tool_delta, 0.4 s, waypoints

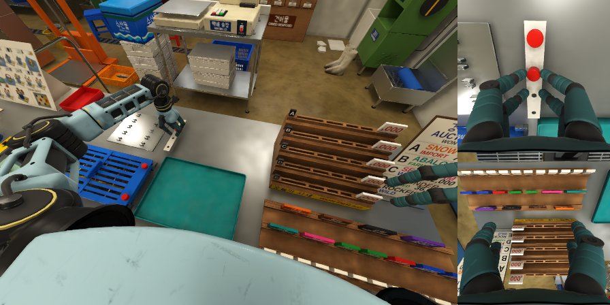R 359 262 70, 0 100 0, -97 0 25, 112, tips 19 -66 131, 19 66 131, -19 66 131, -19 -66 131. L -247 535 462, 0 100 0, 97 0 -25, 18, tips 19 16 132, 19 -18 131, -19 -15 131, -19 16 131. Base. Camera 574, 0 84 54, 100 0 0

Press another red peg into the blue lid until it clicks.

R500501500i500500500m500500500 L500500500500500501482t500490496i500513495m500513495r500487495 B500500500
